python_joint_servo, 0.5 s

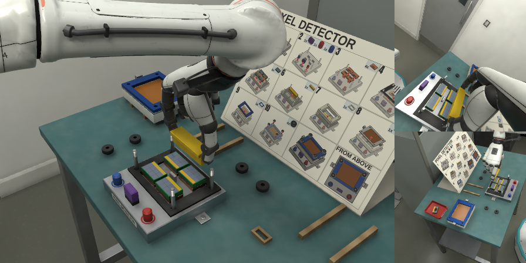R joints 26 12 90 3 105 -140, 543 -93 126, 1 -1 -100, 24 97 0, 60, tips 21 13 176, 22 124 178, 9 64 89, -14 61 80, -31 59 72. Torso joints 355. Base. Camera 68 -517 611, 61 52 -59, 64 -77 -2
arm.servo_j([0.450, 0.204, 1.572, 0.049, 1.840, -2.444])
arm.gripper.move(0.060)
arm.move_thumb(0.021, 0.013, 0.176)
arm.move_index(0.022, 0.124, 0.178)
arm.move_middle(0.009, 0.064, 0.089)
arm.move_ring(-0.014, 0.061, 0.080)
arm.move_little(-0.031, 0.059, 0.072)
torso.move(0.355)
base.move(0.000, 0.000, 0.000)

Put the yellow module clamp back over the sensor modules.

arm.servo_j([0.429, 0.121, 1.741, 0.113, 1.737, -2.431])
arm.gripper.move(0.044)
arm.move_thumb(0.022, 0.040, 0.174)
arm.move_index(0.023, 0.096, 0.176)
arm.move_middle(0.009, 0.063, 0.090)
base.move(0.000, 0.000, 0.001)
